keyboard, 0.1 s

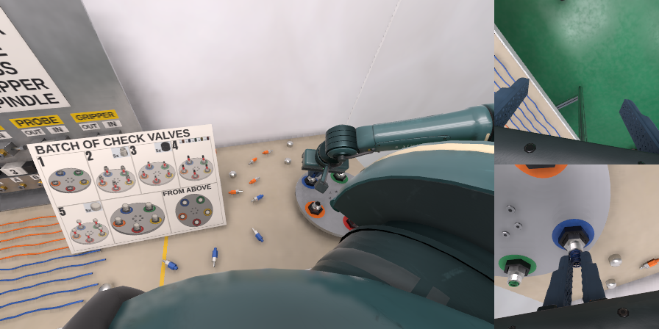R 215 441 410, 5 91 42, -99 0 14, 12. L -467 269 -149, 0 100 0, -51 0 -86, 110. Base. Head -34 45. Camera 534, 0 70 71, 100 0 0

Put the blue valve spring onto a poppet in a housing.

R> f1 x3
